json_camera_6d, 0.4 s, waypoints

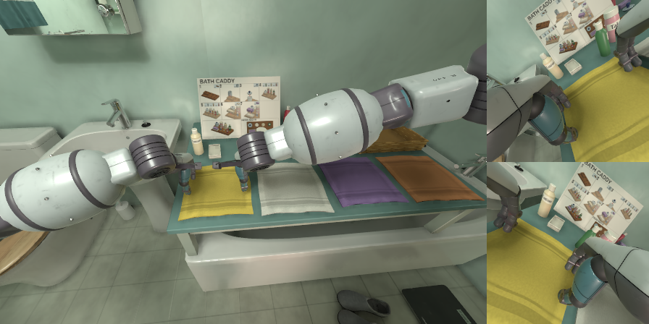R -1 68 658, 0 75 66, -8 -66 75, 50, tips 21 23 153, 30 93 155, 6 93 154. L -201 77 644, 0 75 66, 8 66 -75, 50, tips 22 -23 153, 30 -93 155, 6 -93 154. Base. Head -6 41. Camera 523, 0 -75 -66
{"right": {"position": [-0.001, 0.068, 0.658], "rotation": [-0.997, 0.055, -0.060, -0.081, -0.657, 0.749], "gripper": 0.050, "thumb": [0.021, 0.023, 0.153], "index": [0.030, 0.093, 0.155], "middle": [0.006, 0.093, 0.154]}, "left": {"position": [-0.201, 0.077, 0.644], "rotation": [0.997, -0.054, 0.062, 0.082, 0.660, -0.747], "gripper": 0.050, "thumb": [0.022, -0.023, 0.153], "index": [0.030, -0.093, 0.155], "middle": [0.006, -0.093, 0.154]}, "base": [0.000, 0.000, 0.000], "head": [-0.099, 0.722]}

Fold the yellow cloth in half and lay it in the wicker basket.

{"right": {"position": [-0.004, 0.079, 0.667], "rotation": [-0.996, 0.057, -0.066, -0.087, -0.672, 0.735], "gripper": 0.050, "thumb": [0.022, 0.022, 0.153], "index": [0.030, 0.093, 0.155], "middle": [0.006, 0.094, 0.154]}, "left": {"position": [-0.200, 0.090, 0.652], "rotation": [0.997, -0.054, 0.061, 0.082, 0.666, -0.741], "gripper": 0.051, "thumb": [0.022, -0.022, 0.153], "index": [0.030, -0.093, 0.154], "middle": [0.006, -0.094, 0.154]}, "base": [0.000, 0.000, 0.000], "head": [-0.100, 0.722]}
